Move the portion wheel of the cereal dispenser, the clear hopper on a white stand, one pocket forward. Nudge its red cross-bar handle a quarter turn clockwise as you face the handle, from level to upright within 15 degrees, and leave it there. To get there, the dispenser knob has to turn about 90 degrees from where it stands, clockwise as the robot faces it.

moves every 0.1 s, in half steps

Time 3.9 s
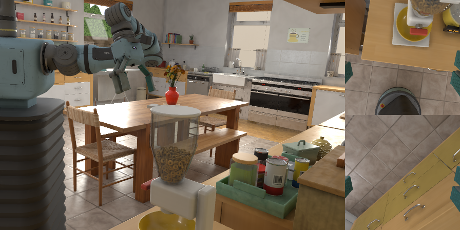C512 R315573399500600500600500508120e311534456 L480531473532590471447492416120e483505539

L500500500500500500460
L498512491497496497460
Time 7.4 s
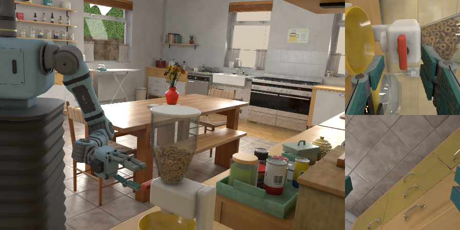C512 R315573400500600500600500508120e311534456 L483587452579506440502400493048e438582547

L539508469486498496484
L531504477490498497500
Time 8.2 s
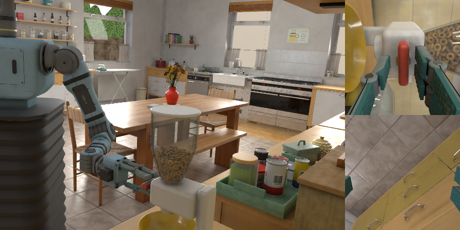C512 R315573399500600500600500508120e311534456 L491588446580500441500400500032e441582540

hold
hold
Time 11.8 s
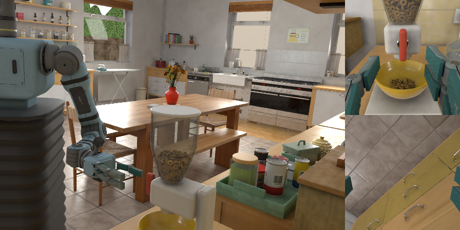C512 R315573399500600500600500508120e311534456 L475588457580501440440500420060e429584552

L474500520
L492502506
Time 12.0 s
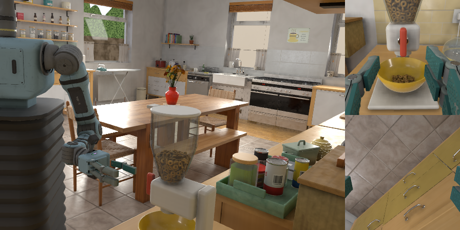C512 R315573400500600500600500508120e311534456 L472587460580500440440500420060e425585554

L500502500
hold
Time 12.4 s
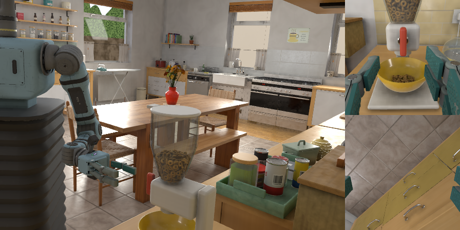C512 R316573399500600500600500508120e311534456 L472588460580500440440500420060e425585554

hold
hold
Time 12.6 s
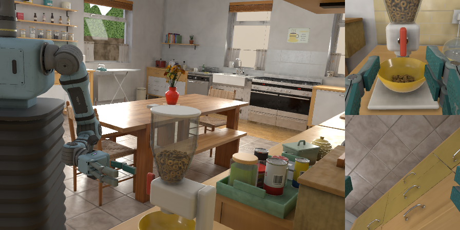C512 R315573399500600500600500508120e311534456 L472588460580500440440500420060e425585554

hold
hold
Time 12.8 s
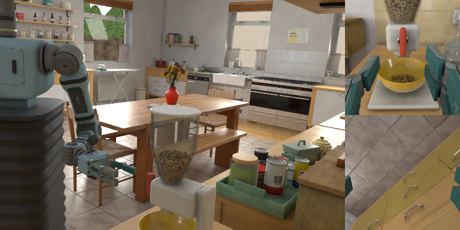C512 R315573399500600500600500508120e311534456 L472588460580500440440500420060e425585554

hold
hold
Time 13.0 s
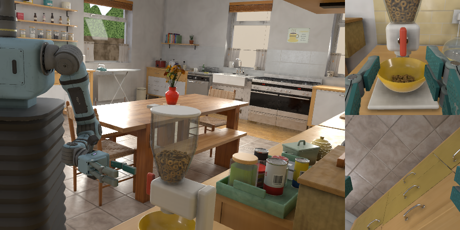C512 R315573399500600500600500508120e311534456 L472588460580500440440500420060e425585554

hold
hold
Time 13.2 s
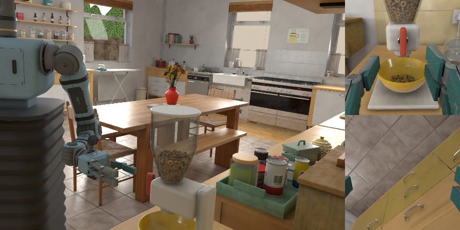C512 R315573399500600500600500508120e311534456 L472588460580500440440500420060e425585554

hold
hold
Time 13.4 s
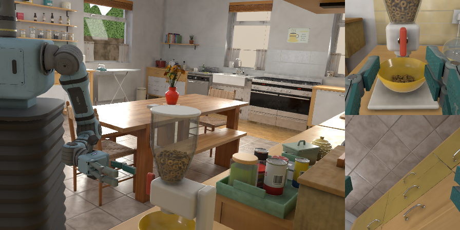C512 R315573399500600500600500508120e311534456 L472588460580500440440500420060e425585554

done
